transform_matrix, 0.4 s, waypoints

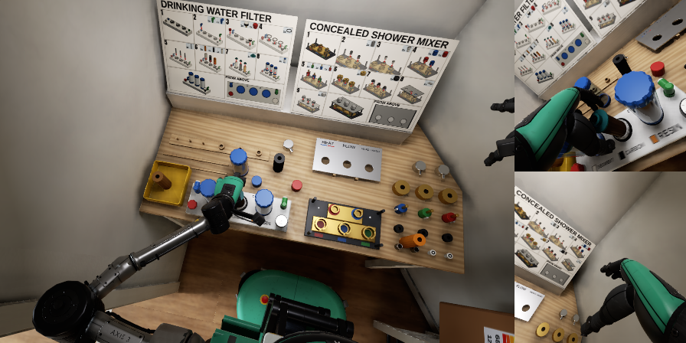R 585 -208 465, 21 0 -98, 98 0 21, 96, tips 15 -12 123, 21 106 124, 4 106 125, -13 107 122, -28 104 102. L 399 317 128, 0 0 -100, -100 -7 0, 65, tips 15 -7 124, 24 -87 126, 6 -87 126, -10 -40 66, -21 -39 60. Base. Camera 204 191 1023, 30 9 -95, 25 -97 -1
right matrix: 0.000 0.979 0.206 0.585 1.000 0.000 -0.003 -0.208 -0.003 0.206 -0.979 0.465; gripper: 0.096; thumb: 0.015 -0.012 0.123; index: 0.021 0.106 0.124; middle: 0.004 0.106 0.125; ring: -0.013 0.107 0.122; little: -0.028 0.104 0.102
left matrix: 0.066 -0.998 0.000 0.399 -0.998 -0.066 -0.001 0.317 0.001 0.000 -1.000 0.128; gripper: 0.065; thumb: 0.015 -0.007 0.124; index: 0.024 -0.087 0.126; middle: 0.006 -0.087 0.126; ring: -0.010 -0.040 0.066; little: -0.021 -0.039 0.060
base: 0.000 0.000 0.000

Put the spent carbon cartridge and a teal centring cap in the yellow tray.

right matrix: 0.000 0.979 0.206 0.585 1.000 0.001 -0.003 -0.208 -0.003 0.206 -0.979 0.465
left matrix: 0.066 -0.998 0.001 0.399 -0.998 -0.066 -0.002 0.316 0.002 -0.001 -1.000 0.126; gripper: 0.051; thumb: 0.015 -0.016 0.124; index: 0.024 -0.078 0.125; middle: 0.006 -0.078 0.126; ring: -0.010 -0.039 0.066
